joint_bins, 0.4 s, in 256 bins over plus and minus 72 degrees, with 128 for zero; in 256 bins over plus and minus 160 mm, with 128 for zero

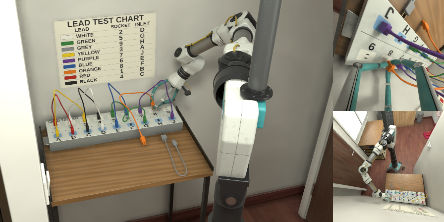R joints 79 98 -120 77 152 -29 -91, 348 -740 901, 59 11 -80, 72 38 58, 16, tips 0 -8 195, 15 5 197, -18 8 198. Torso joints 518. Base. Camera 100 1110 2116, 8 -83 -56, -99 -12 3

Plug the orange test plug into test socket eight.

130 126 124 125 133 128 124 2 128 128 128 128 128 128 128 128 128 128 128 128 128
